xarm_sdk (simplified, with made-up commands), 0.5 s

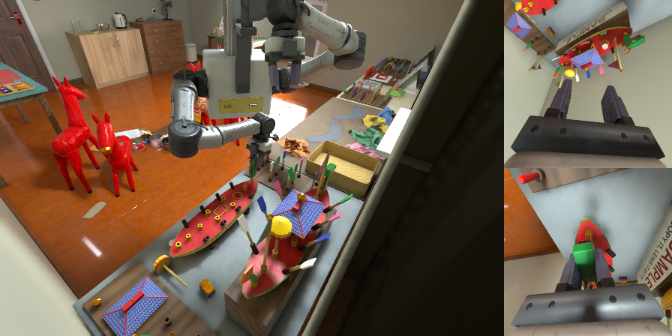R 320 21 933, 10 -14 -98, 77 63 -1, 23. L 505 29 1340, 34 0 -94, 1 100 0, 50. Base. Camera 1125 -225 1552, -76 21 -62, 24 97 4
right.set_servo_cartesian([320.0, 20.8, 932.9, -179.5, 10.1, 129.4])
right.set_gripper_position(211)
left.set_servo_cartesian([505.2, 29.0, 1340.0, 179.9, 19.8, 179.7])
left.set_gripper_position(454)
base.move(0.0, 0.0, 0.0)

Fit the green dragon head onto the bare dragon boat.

right.set_servo_cartesian([320.1, 20.5, 921.4, -179.5, 10.1, 129.4])
right.set_gripper_position(8)
